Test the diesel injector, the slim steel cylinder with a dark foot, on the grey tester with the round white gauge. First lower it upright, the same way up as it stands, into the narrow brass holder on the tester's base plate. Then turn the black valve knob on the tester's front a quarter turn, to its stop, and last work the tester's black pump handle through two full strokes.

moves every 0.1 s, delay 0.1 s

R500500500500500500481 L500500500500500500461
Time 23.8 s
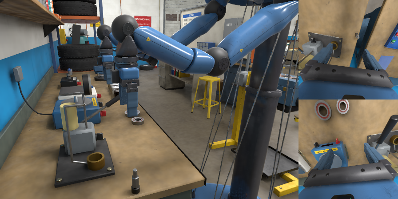C518 R448558495500600500533500406094e520523520 L483556393500600500533500406094e555522418

R499497500499500502500 L500501499499500502500
R498493501497500505500 L500503496498499505500
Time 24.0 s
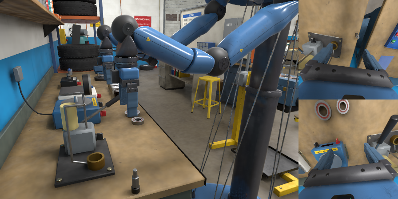C518 R447558495500600500533500406094e520523520 L483556393500600500533500406094e555522418

R496489503495499508500 L500506494497499508500
R495484504493499511500 L500507492496499512500
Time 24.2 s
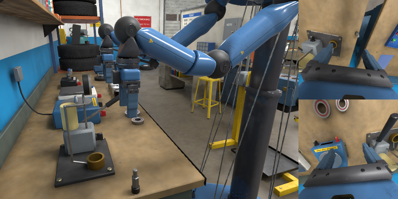C518 R447556495495600497533499406079e520524521 L483557392495600498534500406084e556524418

R496479505492499513500 L502506490495498514500
R498476506492499514500 L504503489494498515500
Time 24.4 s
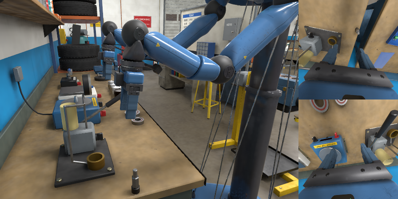C518 R445552496486599491534496406075e522527523 L483559390485599495535500406056e560529419

R500474507493499514500 L505501490494498515500
R502474507493498515500 L506499491494498515500
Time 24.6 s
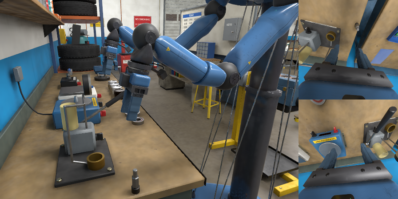C518 R445546498475596485536495407075e525531525 L484559387474596490536500407055e565535420

R504473508493498515500 L508495492494498516500
R508471508493498515500 L511492492494498515500
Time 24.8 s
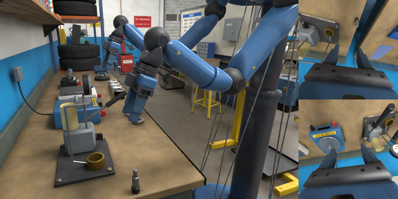C518 R446540499464591480538494408075e527534527 L485558386463592485538500407055e571540421

R511469509494498515500 L513489493493498515500
R514469509494498515500 L514486495493498515500
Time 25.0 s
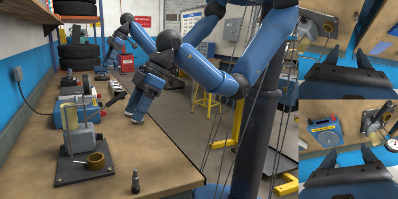C518 R448533501454585474540494408075e530538530 L488556384453586480539500408055e578545423

R517469509494498516500 L516485496494498514500
R519468510495499516500 L517484497494498513500
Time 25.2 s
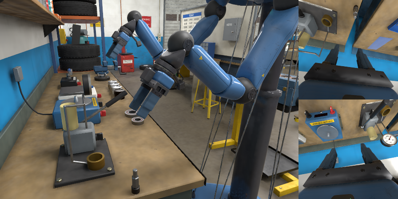C518 R451526503445578470542495409075e533541532 L491553383443579475541500409055e584549425

R521469509496498515500 L514485498495498511500
R522471508496498514500 L510488499496499508500
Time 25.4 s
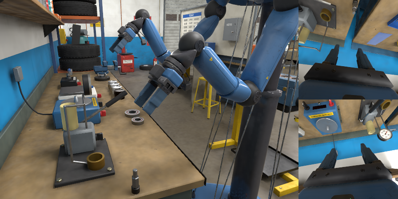C518 R455519505436569467543497410075e537544534 L495550382437572471542500409055e590553427

R519477507497499511500 L506493500498500504500
R514484505498499508500
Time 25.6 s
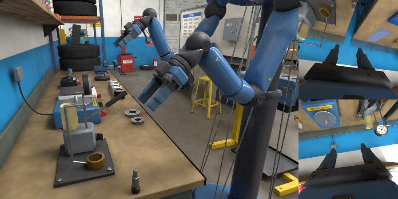C518 R461513507429561464545499411075e540546535 L497547382433567469542500409055e594554428

R508491503499499505500
R503496501
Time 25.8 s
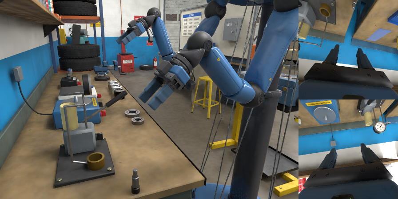C518 R463510508426557463545500411075e542548536 L497547382433567469542500409055e595555428

L500500500
hold
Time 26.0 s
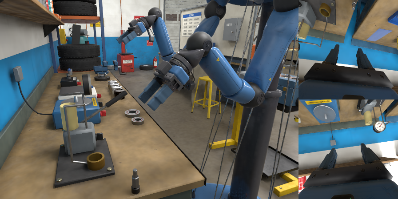C518 R464509508426556462546501411075e543548537 L497547382433567469542500409055e595555428

hold
hold
R500500500
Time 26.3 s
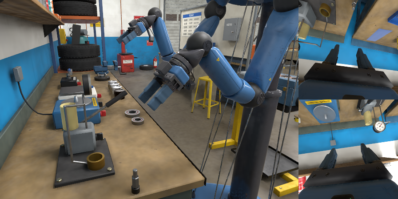C518 R464510508426556462546500411075e543548537 L497547382433567469542500409055e595555428

hold
L501500500
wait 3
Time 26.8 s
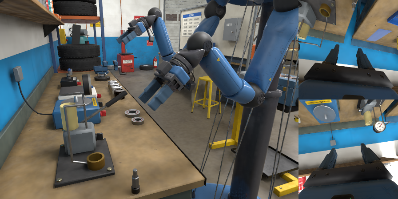C518 R464510508426556462546500411075e543548537 L497547382433567469542500409055e595555428

R501501500 L500501500
R500505500e500506500 L500505500e501506501
R500511500e499511500 L500511501e501512501
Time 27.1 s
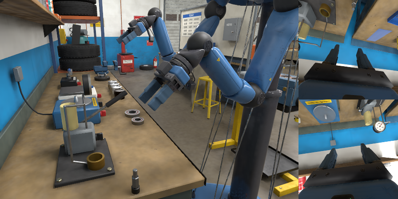C518 R464510508426556462546500411075e543548537 L497547382433567469542500409055e595555428

R500516500e499517500 L500515500e500517501
R500520500e501520501 L500519500e501520501
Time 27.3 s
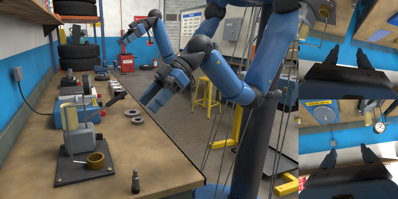C518 R464512508426556462546500411075e543550537 L497550382433567469542500409055e595557428

R500524500e504523501 L500524500e503522502
R500523500e503522501 L500524500e503521502
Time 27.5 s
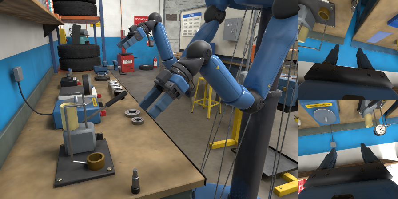C518 R464517508426556462546500411075e543555537 L497554382433567469542500409055e595562428

R501520500e501520501 L500520500e501520501
R501519500e500520500 L500519500e500520501
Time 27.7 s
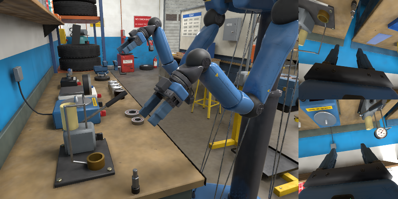C518 R463523508426556462546500411075e544560537 L497560382433567469542500409055e596566429

R500519500e500520500 L500519500e500520501
R500518500e499519500 L500518500e500520500
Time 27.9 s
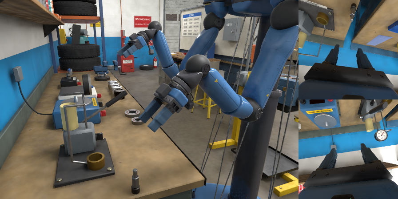C518 R464527508426556462546500411075e544564537 L497564382433567469542500409055e596571429

R500519500e499520500 L500519500e501520501
R500520500e500520501 L500520500e501521501
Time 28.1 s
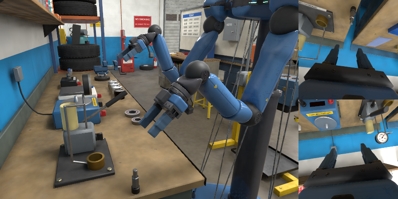C518 R464531508426556462546500411075e544569537 L497569382433567469542500409055e596575429

R500519500e499520500 L501519500e501520501
R501519500e500520500 L501519500e501520501
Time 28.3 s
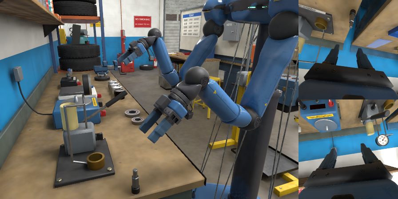C518 R464536508426556462546500411075e544573537 L497573382433567469542500409055e596580429

R501519500e500520500 L500519500e501520501
R500519500e500520500 L500519500e500520501
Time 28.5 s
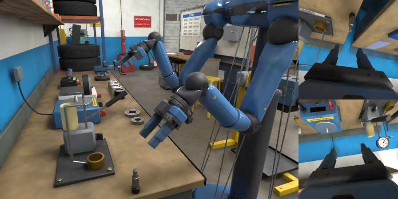C518 R464540508426556462546500411075e544578537 L497578382433567469542500409055e596584429

R500519500e499519500 L500519500e500520501
R500520500e500520501 L500519500e501520501
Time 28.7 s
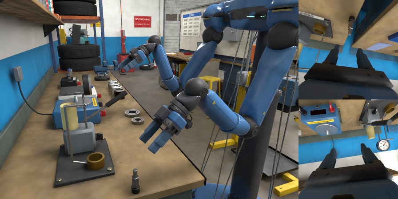C518 R464546508426556462546500411075e544584537 L497583382433567469542500409055e596591429

R500519500e500519501 L500519500e501520501
R500517500e499519500 L500518500e500519500
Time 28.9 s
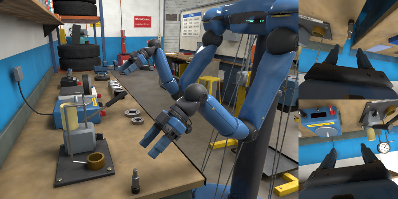C518 R464549508426556462546500411075e545587537 L497587382433567469542500409055e596593429

R500518500e499519500 L500518500e500520501
R501517500e498519500 L500517500e500520500
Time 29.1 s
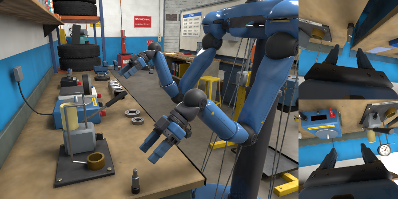C518 R464553508426556462546500411075e544591537 L497591382433567469542500409055e596597429

R501514500e495517500 L500514500e498519499
R500508500e495511500 L500508500e498513499
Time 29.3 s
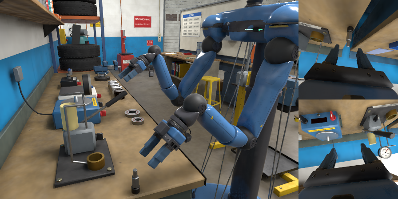C518 R464557508426556462546500411075e544595537 L497595382433567469542500409055e596601429

hold
hold
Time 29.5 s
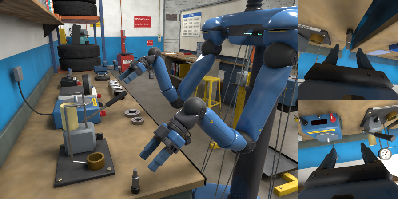C518 R463559508426556462546500411075e543598536 L497597382433567469542500409055e595605428

hold
hold
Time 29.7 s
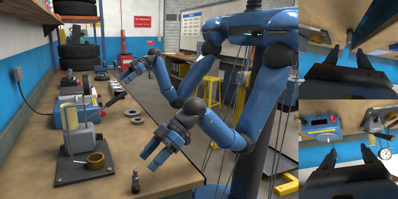C518 R463559508426556462546500411075e543598536 L497597382433567469542500409055e595605428

hold
L493508497
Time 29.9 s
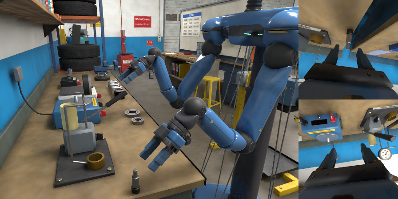C518 R464559508426556462546500411075e543598536 L497597382433567469542500409055e595605428

L485515493
L480519491
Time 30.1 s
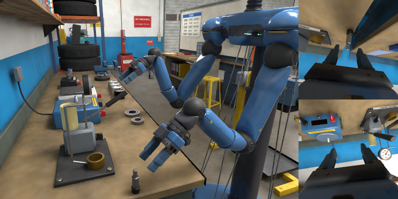C518 R464559508426556462546500411075e543598536 L496598382433567469542500409055e594604428

L479520490
L482517492
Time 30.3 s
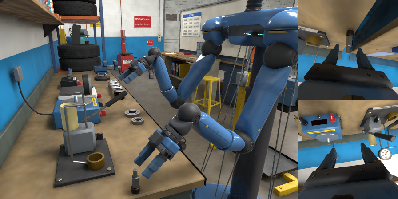C518 R464559508426556462546500411075e543598536 L491603379433568469542500409055e593604427

L487513494
L494507497
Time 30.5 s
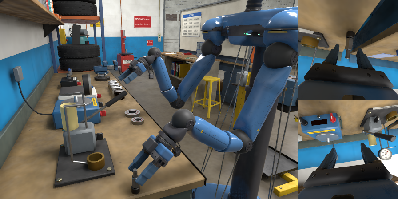C518 R464559508426556463546500411075e543598536 L487607377433568469542500409055e591603427

hold
L500500500
